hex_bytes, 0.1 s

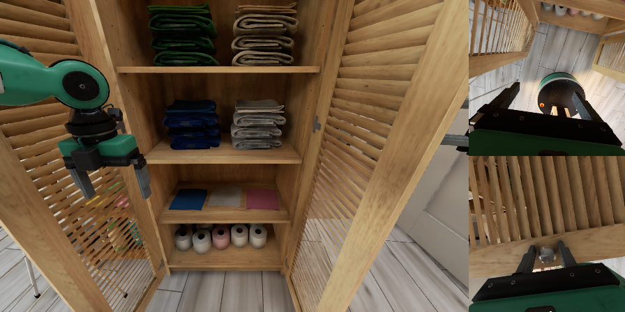R 336 74 291, -96 0 27, 0 100 0, 46. L -247 225 291, 0 100 0, 100 0 0, 110. Head 0 26. Camera 1101, 0 44 90, 100 0 0

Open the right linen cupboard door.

8008007FF80080080059A800800800800800800000800800
